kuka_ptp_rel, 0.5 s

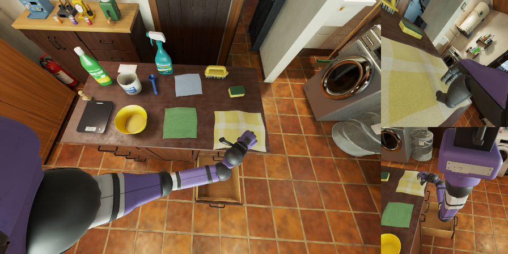R joints -14 7 96 -36 -44 9, 488 279 610, 24 24 -94, 66 67 34, 26, tips 17 29 122, 21 70 123, 4 70 123, -12 71 120, -28 72 108. Torso joints 422. Base. Camera 197 56 1308, -2 36 -93, 100 6 0

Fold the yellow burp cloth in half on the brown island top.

PTP_REL {A1 5.70, A2 -0.68, A3 0.33, A4 -6.25, A5 1.04, A6 0.99}
GRIP(36.6)
SET_thumb({thumb_x -2.5, thumb_y -5.6, thumb_z -0.1})
